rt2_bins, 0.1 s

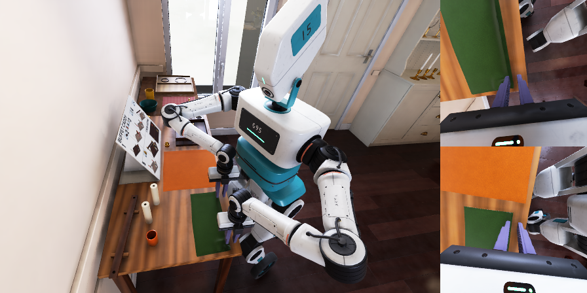R 241 -42 25, 0 0 -100, -91 41 0, 20. L 329 161 26, 0 0 -100, -92 40 0, 20. Base. Camera 650 433 837, -48 -60 -64, -83 56 9

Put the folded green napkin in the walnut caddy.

0 127 129 141 128 128 126 215 127 129 141 128 128 128 215 128 128 128
